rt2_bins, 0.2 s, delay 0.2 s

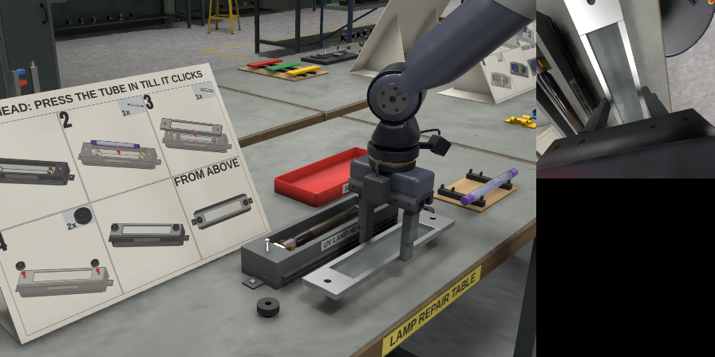R 435 -107 895, 0 0 -100, -76 65 0, 59. Base. Camera 548 700 1316, 7 -93 -37, -100 -7 0

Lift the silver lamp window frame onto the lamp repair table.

0 128 128 121 128 128 128 135 128 128 128
